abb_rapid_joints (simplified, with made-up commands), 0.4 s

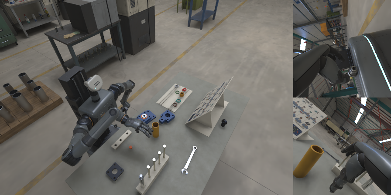R joints 88 80 -44 120 -118 81 -118, 539 -118 932, 50 1 -86, 86 0 50, 96, tips 17 -13 122, 29 106 123, 6 107 125, -18 107 121. L joints -1 66 -114 76 -1 66 -89, -57 245 299, 33 -86 -40, 88 44 -20, 26, tips 17 -17 124, 26 -76 125, 6 -43 75, -13 -40 67. Torso joints 306. Base. Camera 863 -628 1839, -35 62 -70, 90 44 -6
T_ROB_R: MoveAbsJ [88.3,80.1,-44.2,120.5,-117.9,80.7,-118.0], v10, fine, tool0;
T_ROB_R: g_MoveTo 96.0;
T_ROB_R: Set_thumb [16.9,-12.6,122.0];
T_ROB_R: Set_index [29.1,106.0,123.5];
T_ROB_R: Set_middle [5.6,106.9,124.6];
T_ROB_R: Set_ring [-18.0,106.8,121.1];
T_ROB_L: MoveAbsJ [-0.9,66.4,-113.7,75.6,-0.9,66.1,-88.9], v10, fine, tool0;
T_ROB_L: g_MoveTo 26.4;
T_ROB_L: Set_thumb [16.9,-16.7,123.6];
T_ROB_L: Set_index [26.2,-75.9,125.2];
T_ROB_L: Set_middle [5.6,-43.5,74.7];
T_ROB_L: Set_ring [-13.1,-40.2,66.8];
Set_torso [305.5];
Set_base [0.0,0.0,0.0];

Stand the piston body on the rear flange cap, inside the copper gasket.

T_ROB_R: MoveAbsJ [88.3,80.1,-44.2,120.5,-118.0,80.7,-117.9], v10, fine, tool0;
T_ROB_L: MoveAbsJ [-3.8,60.8,-111.3,72.0,3.1,66.6,-89.9], v100, fine, tool0;
T_ROB_L: g_MoveTo 27.0;
T_ROB_L: Set_thumb [16.7,-16.0,124.2];
T_ROB_L: Set_index [26.1,-75.7,125.0];
T_ROB_L: Set_middle [5.6,-42.9,74.1];
T_ROB_L: Set_ring [-13.2,-40.6,66.8];
